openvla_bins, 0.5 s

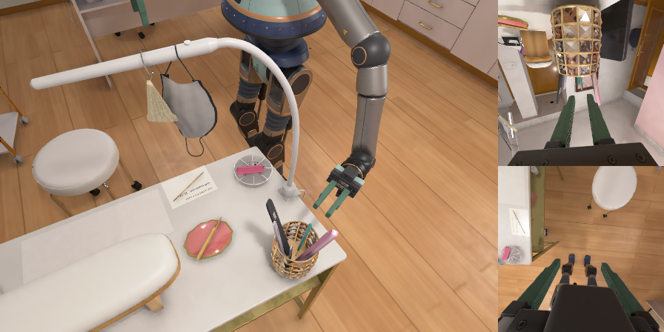R -311 -435 871, 0 61 79, -49 -69 53, 80. L 176 99 718, -62 51 -60, 77 55 -32, 23. Camera 793, 0 -61 -79

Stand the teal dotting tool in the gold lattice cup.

128 128 128 128 128 128 255 157 91 125 136 121 165 160
